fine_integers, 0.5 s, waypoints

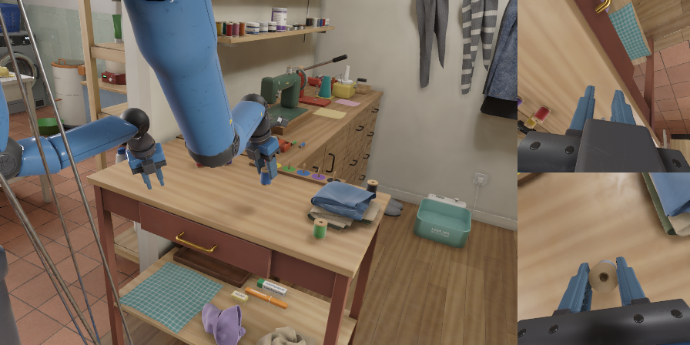R 670 -105 936, 36 -9 -93, -25 -97 0, 35. L 492 173 893, 38 8 -92, -71 67 -23, 26. Base. Camera -302 -546 1419, 82 40 -42, 46 -88 7
67006,-10502,93643,30148,-3832,5772,3489,49222,17303,89330,-11366,25025,-1180,2589,0,0,0

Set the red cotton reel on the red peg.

70391,-7719,93551,30337,-3210,5811,2905,58795,26308,91716,-5843,26985,1126,2589,104,0,0
